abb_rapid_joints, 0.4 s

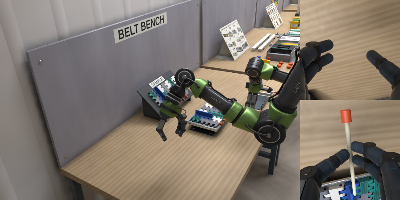R joints -11 -13 121 -30 -111 -88, 364 -187 924, 1 20 -98, 1 98 20, 1, tips 0 -9 145, 12 9 146, -12 9 146. L joints 7 11 111 -33 -96 -133, 528 338 1021, 0 0 -100, 43 90 0, 50, tips 0 34 146, 12 -33 147, -12 -33 147. Torso joints 719. Base. Camera 36 1111 1641, 54 -71 -45, -82 -57 -8
T_ROB_R: MoveAbsJ [-11.5,-13.4,121.4,-29.8,-111.1,-87.8], vmax, fine, tool0;
T_ROB_R: g_MoveTo 1.1;
T_ROB_R: Set_thumb [0.0,-8.9,144.6];
T_ROB_R: Set_index [11.5,9.3,146.2];
T_ROB_R: Set_middle [-11.5,9.4,146.1];
T_ROB_L: MoveAbsJ [7.3,10.6,110.7,-32.8,-95.7,-133.5], vmax, fine, tool0;
T_ROB_L: g_MoveTo 50.2;
T_ROB_L: Set_thumb [0.0,34.2,145.6];
T_ROB_L: Set_index [11.5,-33.1,146.8];
T_ROB_L: Set_middle [-11.5,-33.1,146.6];
Set_torso [719.3];
Set_base [0.0,0.0,0.0];

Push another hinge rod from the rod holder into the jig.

T_ROB_R: MoveAbsJ [-19.2,-12.5,114.0,-24.8,-108.7,-76.6], vmax, fine, tool0;
T_ROB_R: g_MoveTo 0.0;
T_ROB_R: Set_thumb [0.0,4.2,137.7];
T_ROB_R: Set_index [11.5,-2.7,141.2];
T_ROB_R: Set_middle [-11.5,-2.6,141.1];
T_ROB_L: MoveAbsJ [7.4,10.6,110.8,-32.7,-95.7,-133.5], vmax, fine, tool0;
T_ROB_L: g_MoveTo 50.1;
T_ROB_L: Set_thumb [0.0,34.2,145.5];
T_ROB_L: Set_index [11.5,-33.2,146.7];
T_ROB_L: Set_middle [-11.5,-33.2,146.5];
Set_base [-0.1,0.1,0.0];
